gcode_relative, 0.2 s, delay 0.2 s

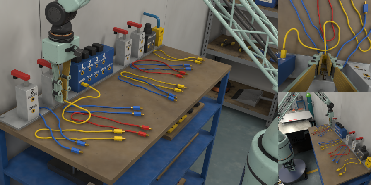R 862 162 63, 1 0 -100, 0 100 0, 15. Base. Camera -29 1145 823, 42 -77 -48, -85 -52 9

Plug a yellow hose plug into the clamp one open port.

G91 G1 X0.2 Y-0.2 Z-0.4 A0.1 B-0.1 C0.1 S30.2
